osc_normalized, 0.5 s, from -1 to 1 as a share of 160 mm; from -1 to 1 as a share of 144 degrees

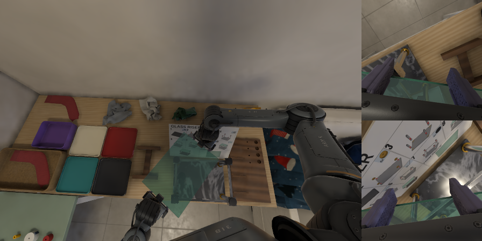R 346 -186 262, 0 0 -100, -83 -55 0, 94. L 141 125 261, 0 1 -100, 83 55 0, 94. Base. Head -17 68. Camera 215 -17 1026, 37 -11 -92, -30 -96 0

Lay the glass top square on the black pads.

[0.000, 0.000, 0.000, 0.000, 0.000, 0.000, -0.99, 0.000, 0.000, 0.000, 0.000, 0.000, 0.000, -1.00, -0.015, -0.006, -0.005, 0.000, 0.000]
